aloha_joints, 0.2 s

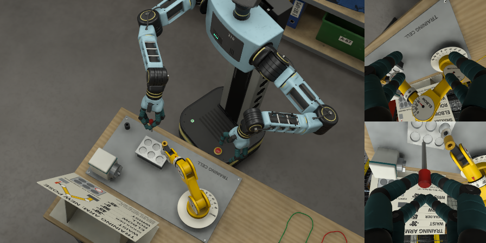R joints 89 1 -73 67 -110 81 119, 578 105 1131, 37 28 -88, -58 82 2, 12, tips 19 -15 130, 19 13 130, -19 6 131, -19 -5 131. L joints 139 102 -121 131 89 -93 -71, 384 370 1101, 29 -6 -96, 21 98 0, 64, tips 19 40 131, 19 -40 131, -19 -40 131, -19 40 131. Torso joints 757. Camera 1012 800 2837, -29 -33 -90, -80 60 3
[2.434, 1.782, -2.114, 2.278, 1.546, -1.624, -1.241, 0.58, 0.019, 0.040, 0.131, 0.019, -0.040, 0.131, -0.019, -0.040, 0.131, -0.019, 0.040, 0.131, 1.558, 0.020, -1.273, 1.176, -1.924, 1.405, 2.084, 0.11, 0.019, -0.015, 0.130, 0.019, 0.013, 0.130, -0.019, 0.006, 0.131, -0.019, -0.005, 0.131, 0.757]

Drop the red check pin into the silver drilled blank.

[2.434, 1.782, -2.114, 2.278, 1.546, -1.624, -1.242, 0.58, 0.019, 0.041, 0.130, 0.019, -0.040, 0.131, -0.019, -0.041, 0.131, -0.019, 0.041, 0.131, 1.572, -0.073, -1.284, 1.106, -1.937, 1.395, 2.110, 0.00, 0.019, -0.002, 0.125, 0.019, -0.007, 0.121, -0.019, -0.016, 0.118, -0.019, 0.017, 0.118, 0.757]
